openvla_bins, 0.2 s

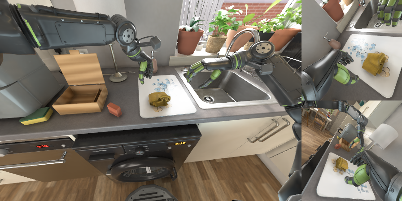R 199 -79 448, -46 62 63, -88 -41 -24, 51, tips 15 14 124, 21 80 125, 4 80 125, -13 80 121, -28 83 109. L -24 -106 486, -1 79 62, -45 55 -70, 50, tips 15 -16 124, 21 -80 125, 4 -81 125, -12 -82 122, -27 -83 110. Base. Head -6 42. Camera 385, 0 -74 -67

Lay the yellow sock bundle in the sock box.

128 128 128 128 128 128 135 128 128 128 128 128 128 128 128 128 128 128 128 128 128 128 141 133 134 120 108 114 143 128 128 128 128 128 128 128 128 128 128 128 128 128 128 128 128 128 128 128 128
